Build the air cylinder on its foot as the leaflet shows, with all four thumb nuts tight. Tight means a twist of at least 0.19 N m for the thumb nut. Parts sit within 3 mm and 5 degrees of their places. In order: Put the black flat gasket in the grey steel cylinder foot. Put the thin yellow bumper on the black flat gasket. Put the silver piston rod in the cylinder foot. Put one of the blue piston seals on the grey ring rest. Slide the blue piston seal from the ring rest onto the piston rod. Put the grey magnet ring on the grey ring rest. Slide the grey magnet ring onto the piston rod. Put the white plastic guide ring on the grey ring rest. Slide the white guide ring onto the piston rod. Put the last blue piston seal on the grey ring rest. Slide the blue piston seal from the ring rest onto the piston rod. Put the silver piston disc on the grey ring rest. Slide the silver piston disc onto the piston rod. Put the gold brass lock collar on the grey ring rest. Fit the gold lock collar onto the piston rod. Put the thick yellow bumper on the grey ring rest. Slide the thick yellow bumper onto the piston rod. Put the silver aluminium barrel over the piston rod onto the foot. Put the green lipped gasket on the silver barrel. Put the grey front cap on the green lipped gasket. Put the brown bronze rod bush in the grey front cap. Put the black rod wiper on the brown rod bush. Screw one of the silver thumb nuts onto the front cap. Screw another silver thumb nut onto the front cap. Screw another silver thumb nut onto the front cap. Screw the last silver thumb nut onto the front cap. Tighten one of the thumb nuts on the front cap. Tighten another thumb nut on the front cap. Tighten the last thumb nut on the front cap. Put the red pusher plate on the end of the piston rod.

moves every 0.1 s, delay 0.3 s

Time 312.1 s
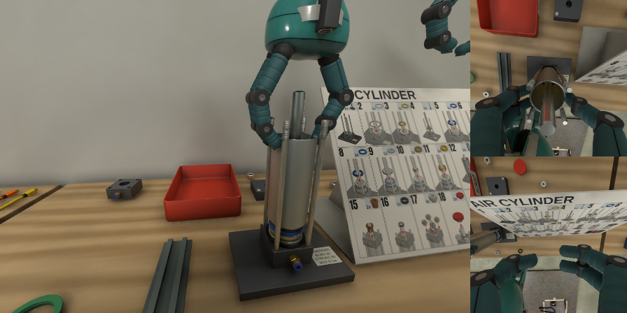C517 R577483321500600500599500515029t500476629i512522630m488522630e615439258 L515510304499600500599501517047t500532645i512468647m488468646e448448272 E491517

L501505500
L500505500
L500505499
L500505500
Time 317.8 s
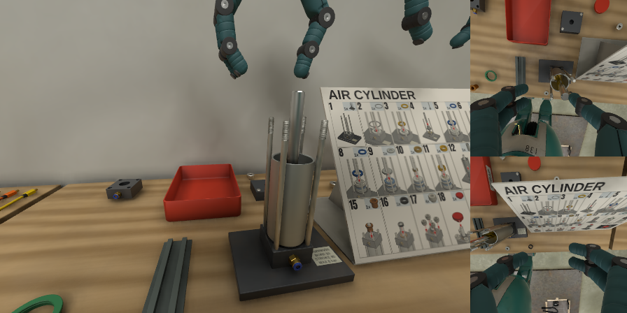C517 R558481311500600501599499515058t500462636i512537637m488537637e612436260 L502489307499600500599500517061t500540645i512461647m488462646e438439269 E491517

R449507480e474491517 L455509511
R450510481e472493518 L454511511
R451511482e469494518 L453513511
R451513482e466495518 L453514510
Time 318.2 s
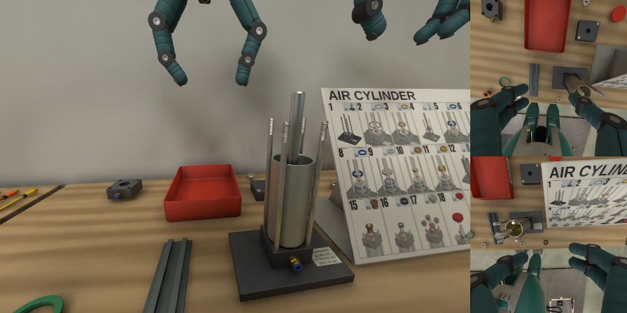C517 R536483302501600501599499515058t500462636i512537637m488537637e602432267 L483492311500600500599500517061t500540645i512461647m488462646e423441268 E491517

R450516483e462496518 L453515509
R449519485e459498518 L453516510
R449520488e456501517 L452516511
R449523489e454504516 L452518510
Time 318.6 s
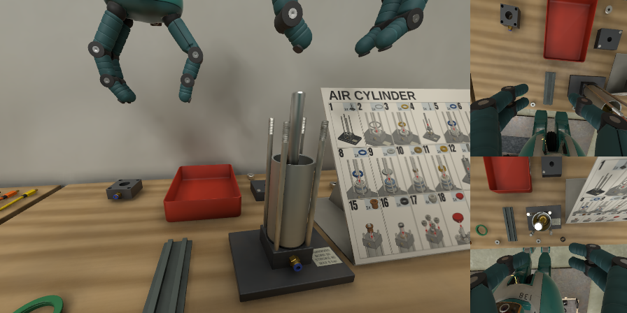C517 R515489294501600501599499515058t500462636i512537637m488537637e587430275 L463498316499600500599501517061t500540645i512461647m488462646e409445264 E491517

R450525489e452506513 L452517510
R451526488e452509511 L455518511
R453526489500500501500e453511508 L458518511
R454530491e453514506 L463519509
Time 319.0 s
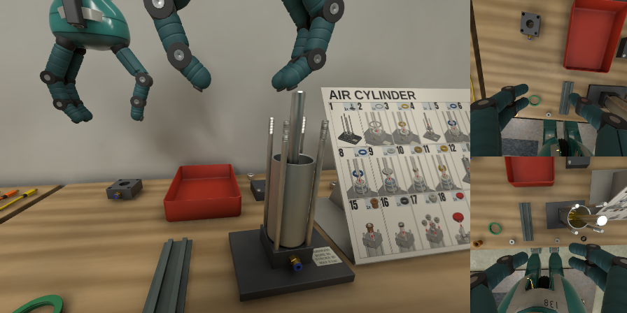C517 R492499289501600501599499515058t500462636i512537637m488537637e566431282 L442506320499600500599501517061t500540645i512461647m488462646e398450260 E491517

R454530493 L466515508
R457532492 L471513507
R460533493 L475513506
R461535494 L479512505
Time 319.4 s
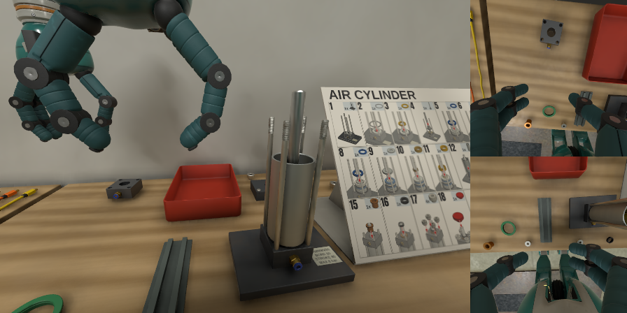C517 R472511285501600500599499515058t500462636i512537637m488537637e544437284 L425513324500600500599500517061t500540645i512461647m488462646e392454257 E491517

R461536495 L483510504
R464535497 L490506502
R468534499
R473533499
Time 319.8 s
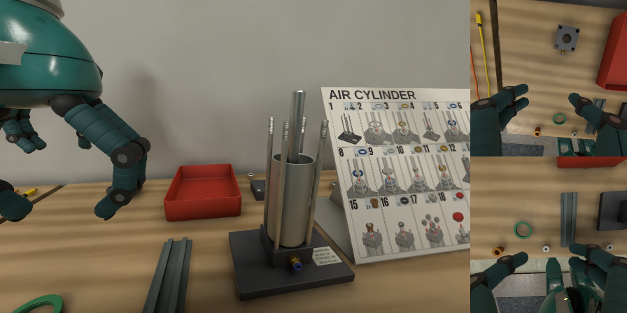C517 R454526282501600500599499515058t500462636i512537637m488537637e526447283 L415518327499600500599500517061t500540645i512461647m488462646e390457257 E491517

R478531499 L501500500
R482529499
R486526500
R492524501
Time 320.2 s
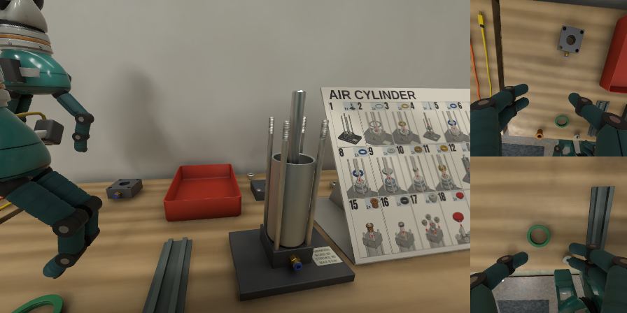C517 R442541282501600500599499515058t500462636i512537637m488537637e513459279 L415519327499600500599501517061t500540645i512461647m488462646e390458256 E491517

R498521501
R500514501
hold
hold
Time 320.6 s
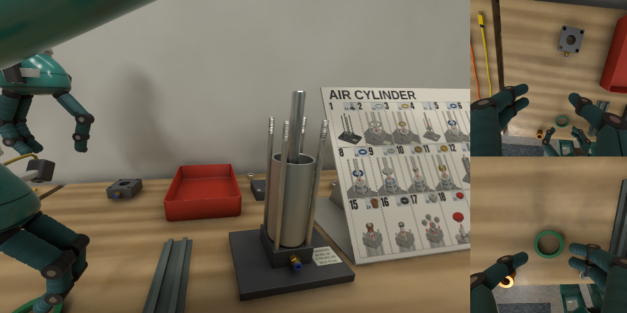C517 R438551282500600500599500515058t500462636i512537637m488537637e508467277 L415519327499600500599501517061t500540645i512461647m488462646e390458256 E491517

hold
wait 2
R501500499 L500502500
L501503500
hold
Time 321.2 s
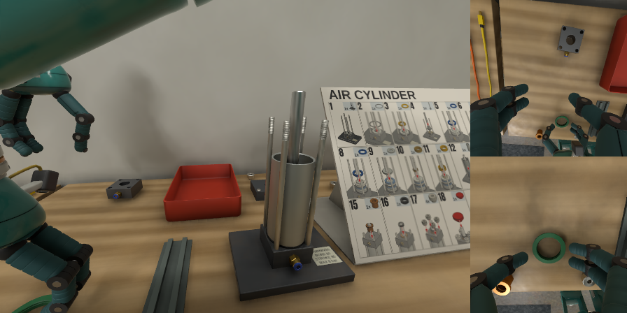C517 R438553282500600501599500515058t500462636i512537637m488537637e508468277 L415519327499600500599501517061t500540645i512461647m488462646e390458256 E491517

hold
hold
R498504501
R497508502499500500500
R498509501
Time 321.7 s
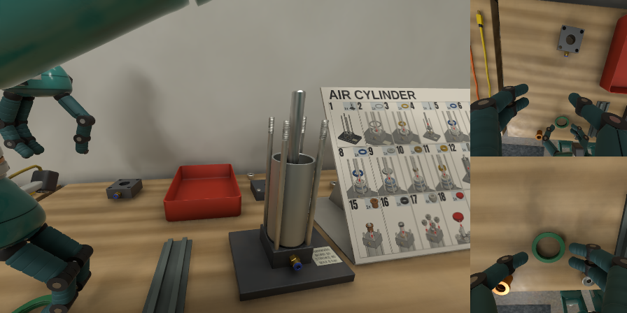C517 R438553282500600501599500515058t500462636i512537637m488537637e508468277 L415519327499600500599501517061t500540645i512461647m488462646e390458257 E491517

R500508501
R500508500
R499508500
hold
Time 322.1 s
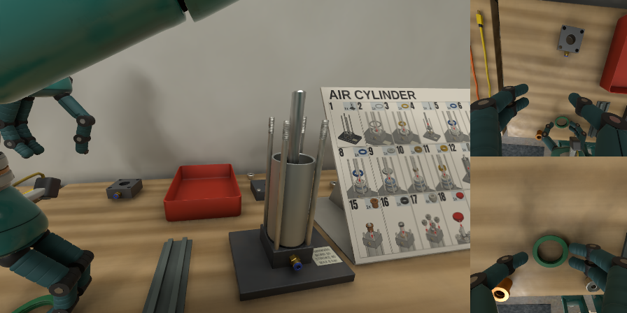C517 R437556282500600500599500515058t500462636i512537637m488537637e507471276 L415519327499600500599501517061t500540645i512461647m488462646e390458257 E491517

R500501500
hold
hold
R500502500t500502497i500496494m500496494
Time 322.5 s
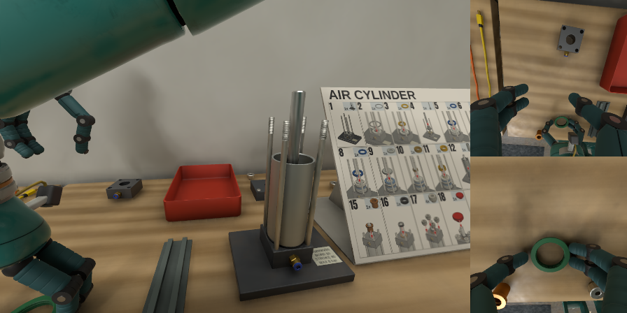C517 R437558282500600500599500515057t500462636i512537637m488537637e507472276 L415519327499600500599501517061t500540645i512461647m488462646e390458257 E491517

Rt500505493i500495493m500495493
R500502501t500505494i500496495m500496495
Ri500496498m500496498
R499500500t500502499i500496500m500499500
R499500500t500497505i500498500m500501500
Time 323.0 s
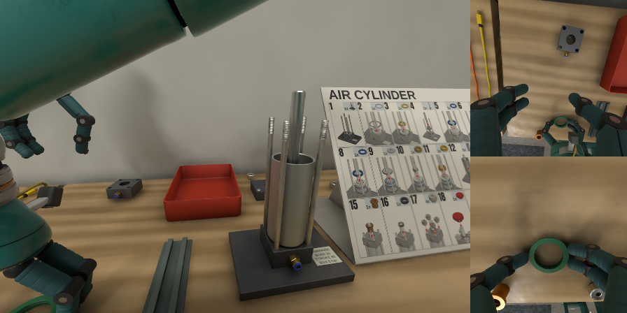C517 R437558282500600500599500515050t500465632i512532631m488532632e507473276 L415519327499600500599501517061t500540645i512461647m488462646e390458257 E491517

Rt500500504i500499499m500499499
R500501500t500502503i500498499m500498499
Rt500504500
Rt500505497i500496499m500496499
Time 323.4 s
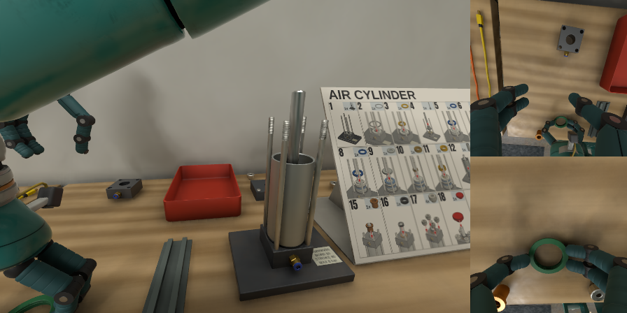C517 R437558282500600500599500515049t500465632i512531631m488532631e507473276 L415519327499600500599501517061t500540645i512461647m488462646e390458257 E491517

Rt500504497
hold
R500500500
R500496500
R500491500
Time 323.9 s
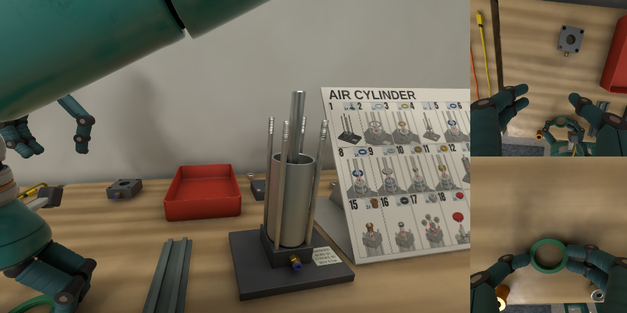C517 R437559282500600500599500515047t500466632i512530631m488531631e507473276 L415519327499600500599501517061t500540645i512461647m488462646e390458257 E491517

R501487500
R503485499
R506485500
R508484502
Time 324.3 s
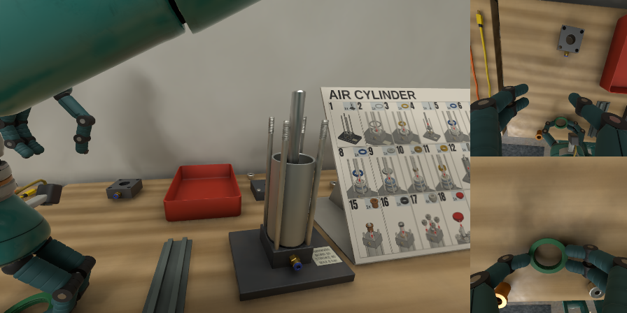C517 R437556282500600500599500515046t500466631i512529630m488530630e507471276 L415519327499600500599501517061t500540645i512461647m488462646e390458257 E491517

R510482503
R511480504
R513478505
R515478505
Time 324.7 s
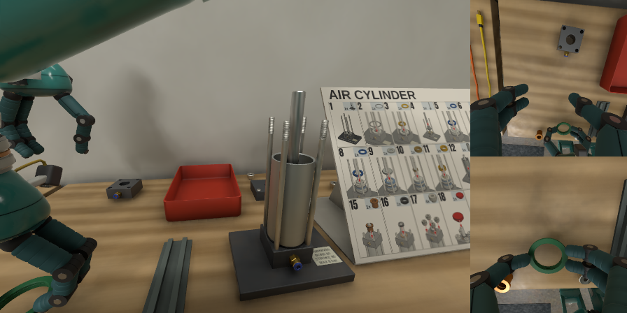C517 R440549283500600500599500515046t500466631i512529630m488530630e511465279 L415519327499600500599501517061t500540645i512461647m488462646e390458257 E491517

R517476505e517479506
R519474505
R521474505
R522474506t500504498i500498500m500498500
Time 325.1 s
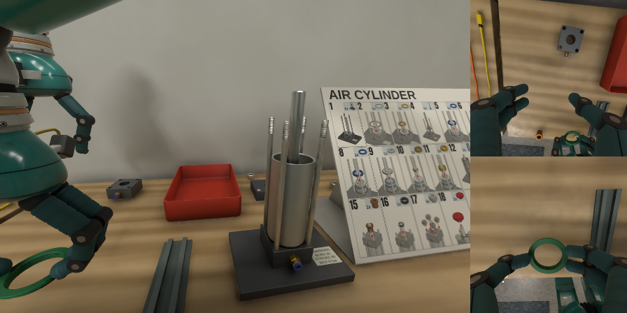C517 R446540285500600500599500515046t500466631i512529630m488530630e518457282 L415519327499600500599501517061t500540645i512461647m488462646e390458257 E491517

R525472507
R528469508500499499500
R530468508
R533467507
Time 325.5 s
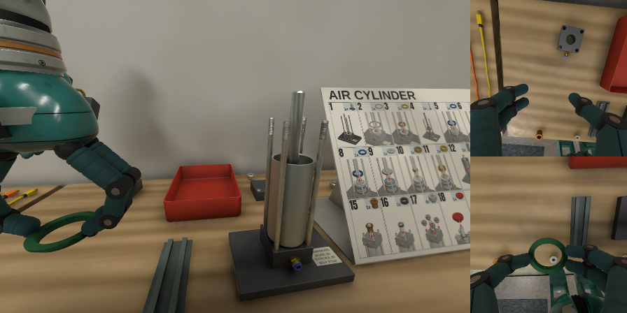C517 R455528287500600500599500515046t500467631i512530631m488530631e529448285 L415520327499600500599501517061t500540645i512461647m488462646e390458257 E491517

R534466509
R534466511
R537468513
R541470514e540484495
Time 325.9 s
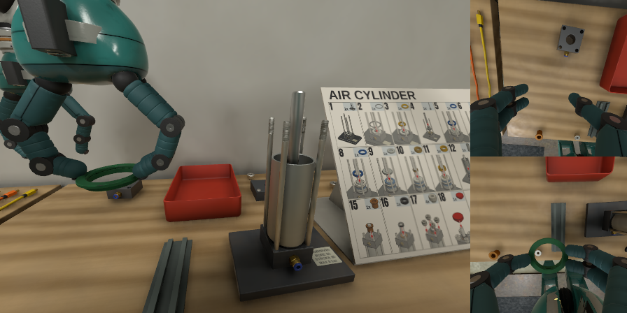C517 R469514290500600500599500516046t500467631i512530631m488531631e544439285 L415519327499600500599501517061t500540645i512461647m488462646e390458256 E491517

R544471513
R545472513
R545477513
R545484514
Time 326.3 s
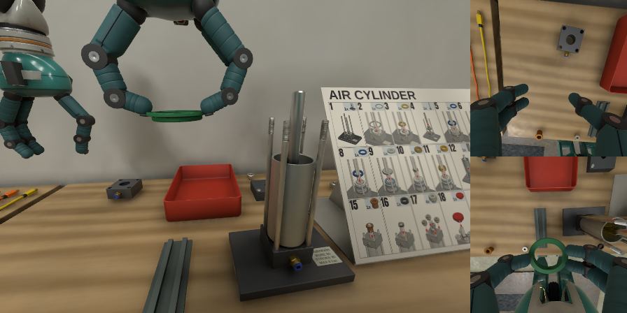C517 R486500296500600500599500516046t500467631i512530631m488531631e562432283 L415519327499600500599501517061t500540645i512461647m488462646e390458257 E491517

R541493514
R534502512e527503493
R521515508500499500500e516506497
R508523504
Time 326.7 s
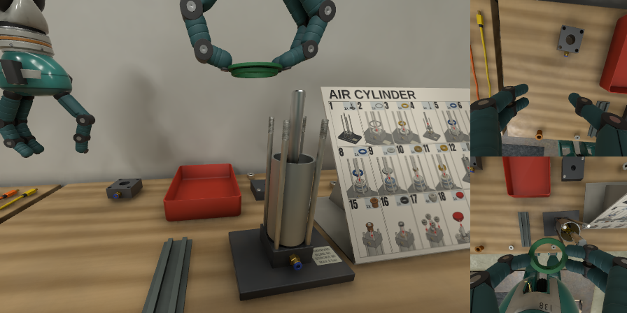C517 R505491302500600500599500516046t500467631i512530631m488531631e579432280 L415519327499600500599501517061t500540645i512461647m488462646e390458257 E491517

R502525500500500499500
R500521499
R500511499
hold
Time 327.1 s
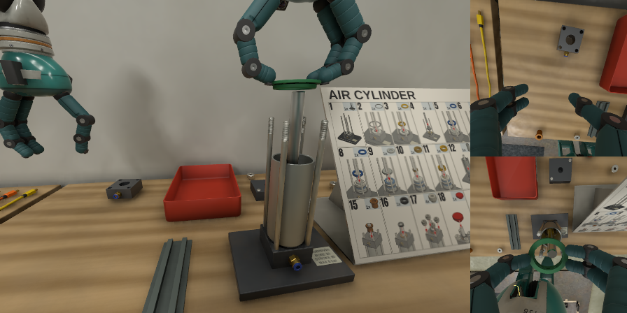C517 R513498305500600500599500517046t500467631i512530631m488531631e583436280 L415519327499600500599501517061t500540645i512461647m488462646e390458257 E491517

hold
hold
hold
hold
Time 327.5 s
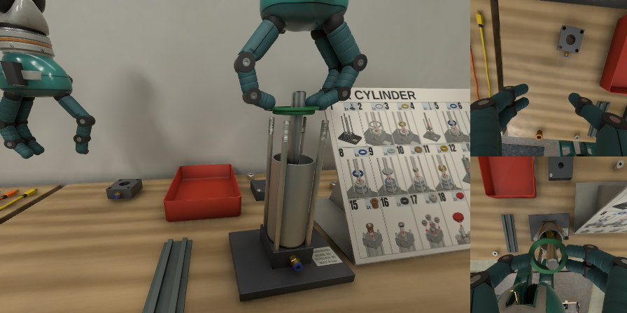C517 R513502304501600500599499517046t500467631i512530631m488531631e584437280 L415519327499600500599501517061t500540645i512461647m488462646e390458256 E491517

R500500501
R499500501
hold
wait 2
R503504499499500501500
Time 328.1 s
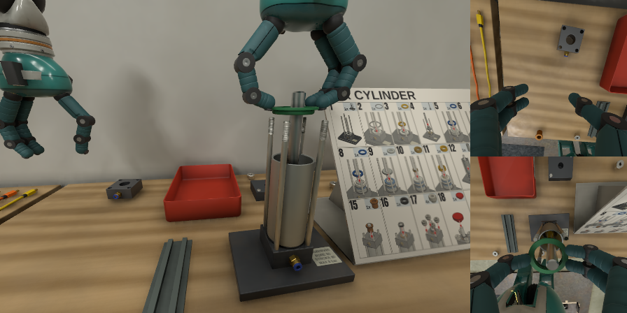C517 R513502305501600500599499516046t500467631i512530631m488531631e583437280 L415519327499600500599501517061t500540645i512461647m488462646e390458257 E491517

R506506499
R505504499
R501501500
hold
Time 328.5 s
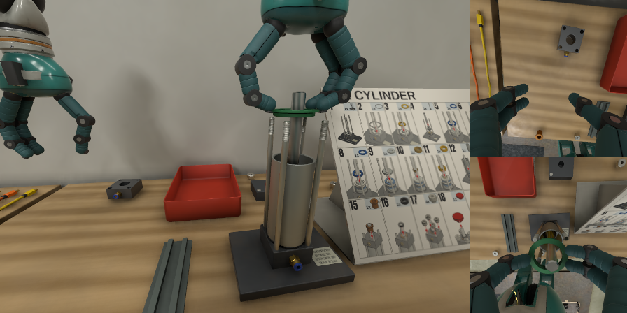C517 R514504304500600499599500516046t500467631i512530631m488531631e585438280 L415520327499600500599501517061t500540645i512461647m488462646e390458257 E491517

hold
hold
R500501500
R500502501501500501500
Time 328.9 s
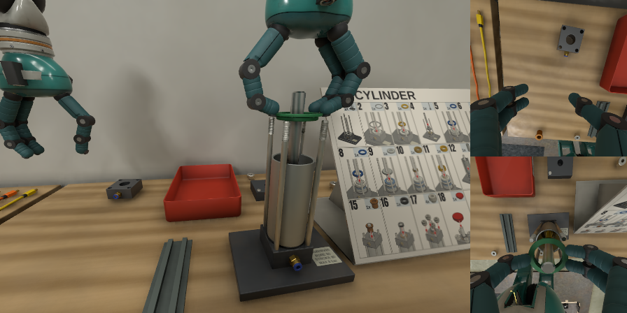C517 R515504304500600499599500516046t500467631i512530631m488531631e585438280 L415520327499600500599501517061t500540645i512461647m488462646e390458257 E491517

R500502501
R501502500500500500500
R501502500
R501502501
hold
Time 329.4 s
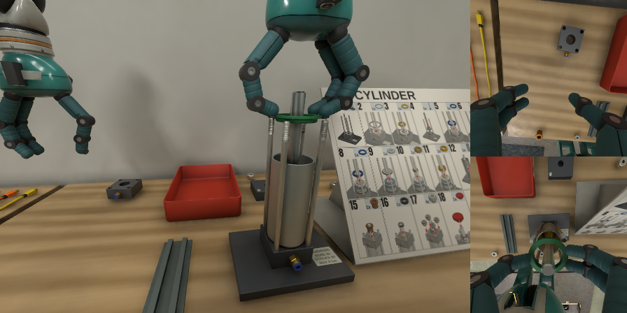C517 R515505305499600500599501516046t500467631i512530631m488531631e586438280 L415519327499600500599501517061t500540645i512461647m488462646e390458257 E491517

R501502500
R501502500
R500502501
R500502501
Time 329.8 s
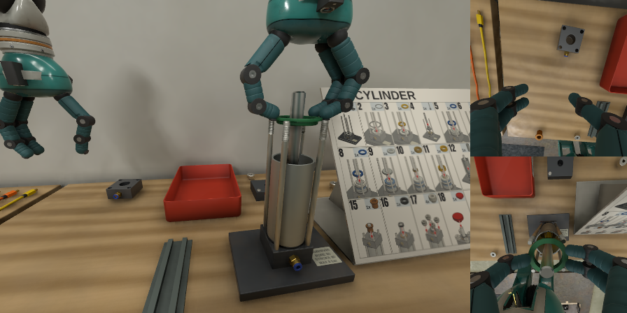C517 R515505305499600500599501517046t500467631i512530631m488531631e586438280 L415519327499600500599501517061t500540645i512461647m488462646e390458256 E491517

R500503500
R500504500
R500505500 L500500500
R499506499
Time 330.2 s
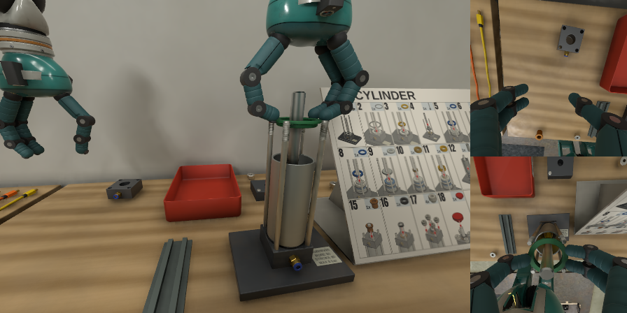C517 R515506305499600500599501516046t500467631i512530631m488530631e586439280 L415519327499600500599501517061t500540645i512461647m488462646e390458257 E491517

R499506499
R499506500
R500506500
R501506500
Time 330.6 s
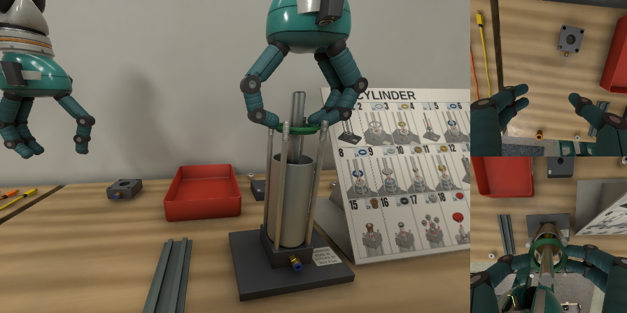C517 R515508305499600500599501516046t500467631i512530631m488530631e585440281 L415520327499600500599501517061t500540645i512461647m488462646e390458256 E491517

R501506500
R500506500
R500506500
R500505501
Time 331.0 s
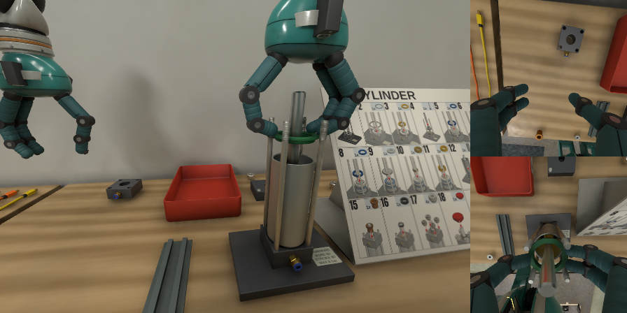C517 R515511305499600500599501517046t500467631i512530631m488530631e586441281 L415519327499600500599501517061t500540645i512461647m488462646e390458256 E491517

R500504501
R500505500
R500506499
R500506500
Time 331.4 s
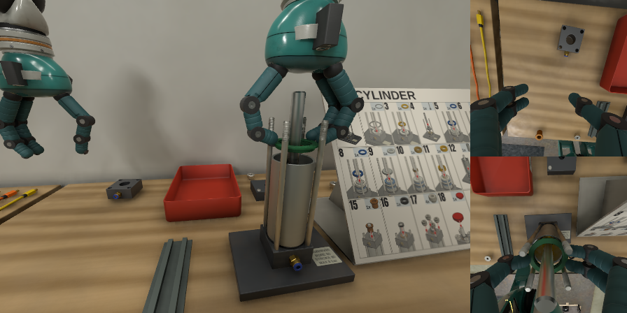C517 R515513305499600500599501516046t500467631i512530631m488530631e585442282 L415519327499600500599501517061t500540645i512461647m488462646e390458256 E491517

R500505500
R500505500
R500505499e499499500
R501506499e500499500
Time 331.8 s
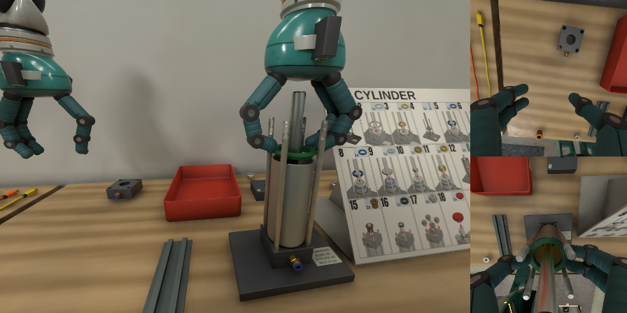C517 R515516305499600500599501516046t500467631i512530631m488530631e585443282 L415519327499600500599501517061t500540645i512461647m488462646e390458256 E491517

R500505500
R500500500
R500497500
hold
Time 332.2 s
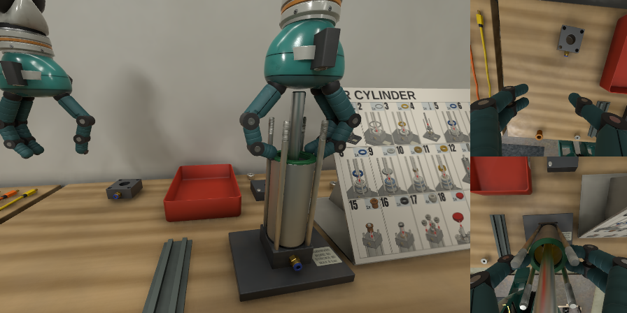C517 R515518305499600500599501517046t500467630i512530631m488531631e585443283 L415519327499600500599501517061t500540645i512461647m488462646e390458257 E491517

hold
hold
hold
hold
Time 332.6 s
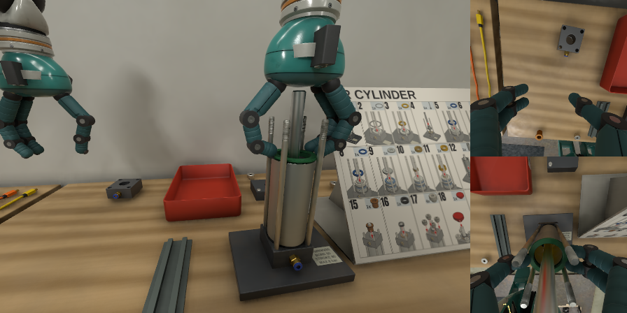C517 R515517304499600500599501516046t500467630i512530631m488531631e585443282 L415519327499600500599501517061t500540645i512461647m488462646e390458256 E491517

hold
hold
R500502500
R500503500
R500503500
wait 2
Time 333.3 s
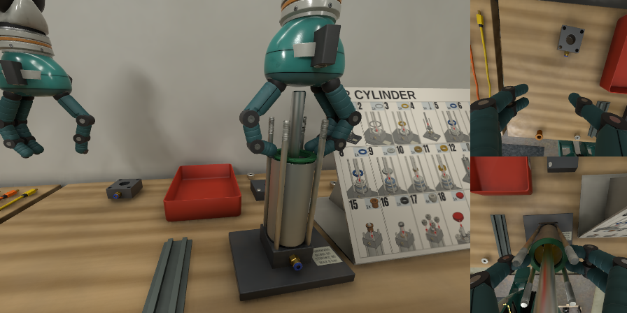C517 R515517305499600500599501516046t500467630i512530631m488531631e585443283 L415519327499600500599501517061t500540645i512461647m488462646e390458257 E491517

Rt500502500i500498500m500498500
R500500501t500501500i500499500m500499500
Rt500499501i500501500m500501500
Rt500497504i500503501m500503502
Rt500496506i500505503m500505504
Rt500494509i500506507m500506507
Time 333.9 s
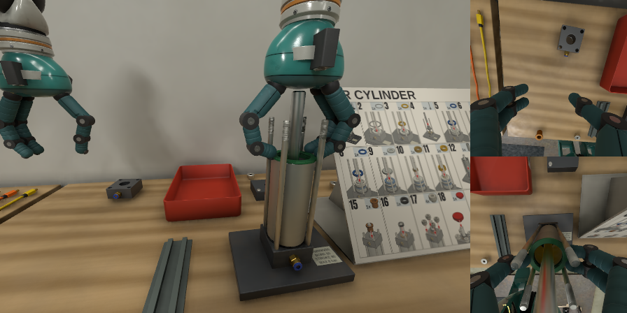C517 R515517305499600500599501516046t500467630i512530631m488531631e585443283 L415519327499600500599501517061t500540645i512461647m488462646e390458257 E491517

Rt500492508i500506507m500505506
Rt500497502i500503504
Rt500498500
hold
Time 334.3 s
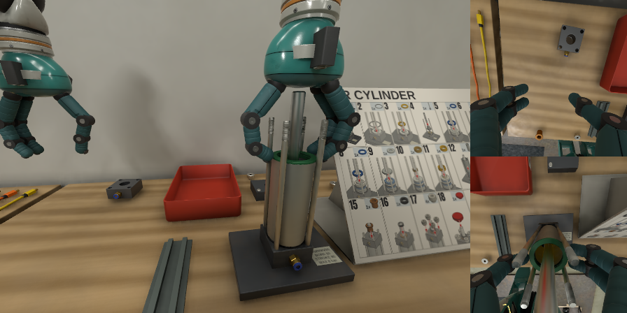C517 R515518305499600500599501516060t500461639i512537637m488538638e585443283 L415520327499600500599501517061t500540645i512461647m488462646e390458257 E491517

Rt500502498
Rt500502498
R500498500
R499495500
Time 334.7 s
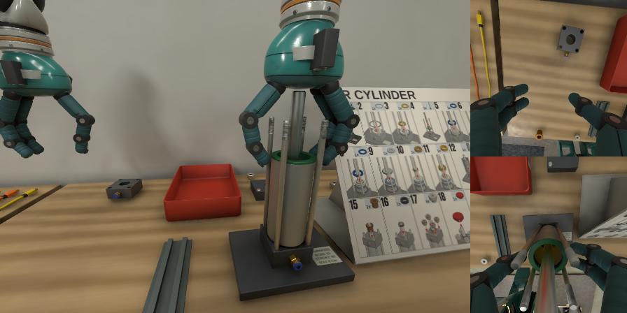C517 R515517305499600500599501516062t500459639i512538639m488538639e585443283 L415519327499600500599501517061t500540645i512461647m488462646e390458257 E491517

R499491501
R500488500
R501486500
R502484500
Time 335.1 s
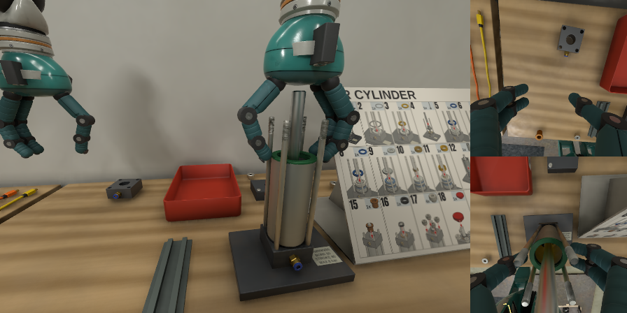C517 R514515305499600500599501517060t500461637i512538639m488538639e585442282 L415519327499600500599501517061t500540645i512461647m488462646e390458256 E491517

R502482500
R501479500
R500477500
R500476500
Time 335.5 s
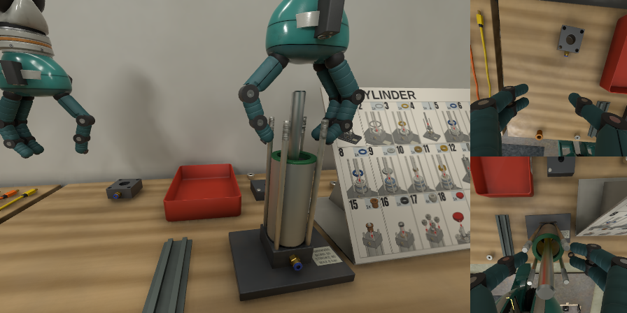C517 R515508305499600500599501516060t500461637i512538639m488538639e586440281 L415519327499600500599501517061t500540645i512461647m488462646e390458256 E491517

R500475500
R501472501e499488494
R500472504e497487494
R498475510
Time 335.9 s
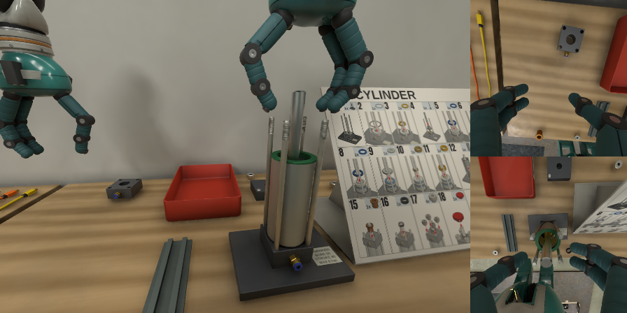C517 R515498305499600500599501517060t500461637i512538639m488538639e586436279 L415519327499600500599501517061t500540645i512461647m488462646e390458257 E491517

R496481515
R497485518
R498489515
R499494508
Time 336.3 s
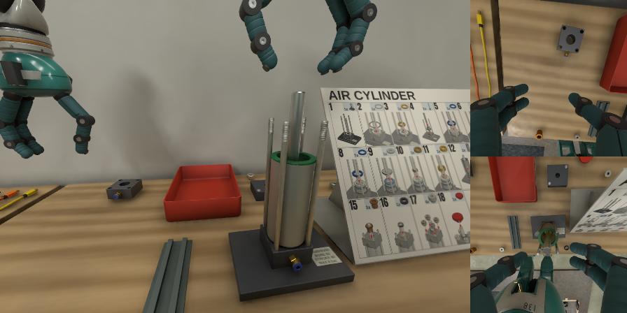C517 R515487309499600500599501516060t500461637i512538639m488538639e583432278 L415520327499600500599501517061t500540645i512461647m488462646e390458257 E491517

hold
hold
hold
hold
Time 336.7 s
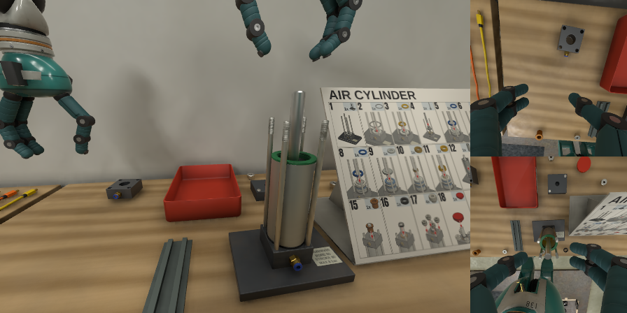C517 R514484313499600500599501517060t500461637i512538639m488538639e581432279 L415519327499600500599501517061t500540645i512461647m488462646e390458256 E491517

hold
R500501500
hold
R500501501
hold
R500501500
hold
B507500500
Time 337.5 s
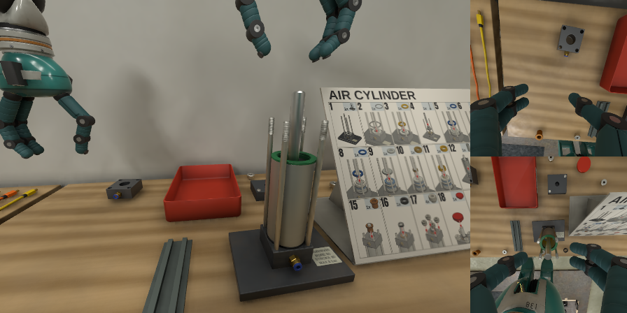C517 R514485313499600500599501516060t500461637i512538639m488538639e581432279 L415519327499600500599501517061t500540645i512461647m488462646e390458256 E491517

B519499500
B528499500
B527499499
B516499499
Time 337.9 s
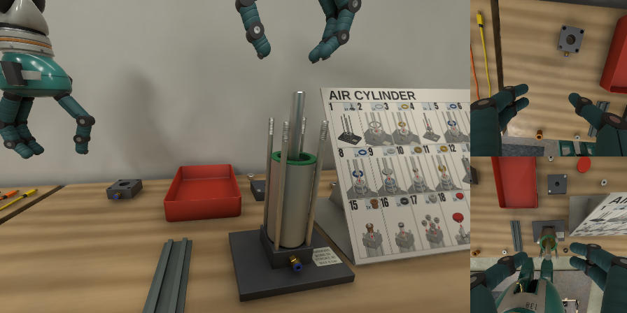C516 R514484313499600500599501516060t500461637i512538639m488538639e581432281 L415519327499600501599501517061t500540645i512461647m488462646e390458259 E491517

hold
hold
hold
hold
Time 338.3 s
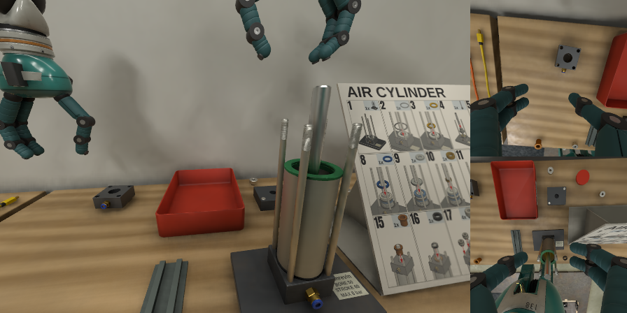C517 R514485313499600499599501516060t500461637i512538639m488538639e581432277 L415520327499600499599501517061t500540645i512461647m488462646e390458255 E491517

hold
hold
hold
hold
